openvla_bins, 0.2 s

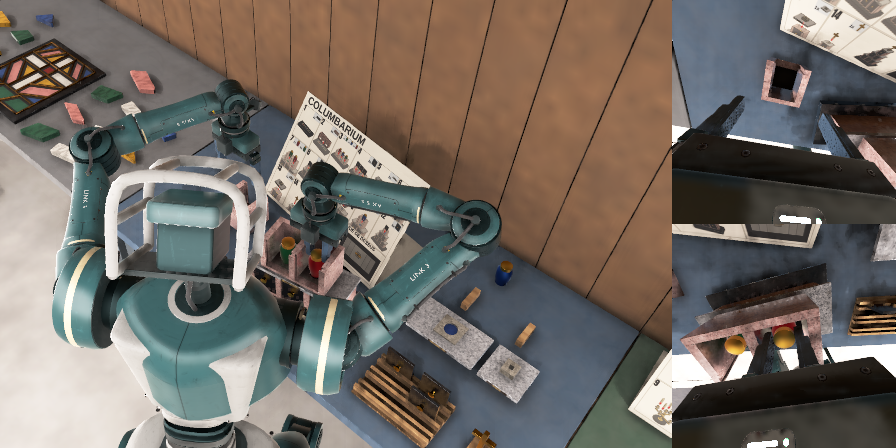R -38 59 1414, -4 66 75, 86 41 -31, 28. L -230 -133 1582, -4 65 76, 75 52 -41, 104. Base. Camera 1308, 4 -65 -75

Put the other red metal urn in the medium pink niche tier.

128 129 128 128 128 128 46 128 128 128 128 128 128 241 128 128 128
